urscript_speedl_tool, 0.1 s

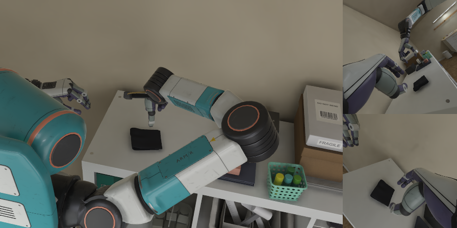R 5 847 1008, 0 100 1, -6 -1 100, 55, tips 15 12 122, 24 82 123, 6 83 123, -9 32 78, -18 32 71. L -209 866 1044, 71 70 4, -70 71 -4, 25, tips 15 -28 122, 24 -68 123, 6 -68 123, -9 -32 78, -18 -32 70. Camera 1004, 5 64 77, 100 -8 0

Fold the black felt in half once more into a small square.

halt
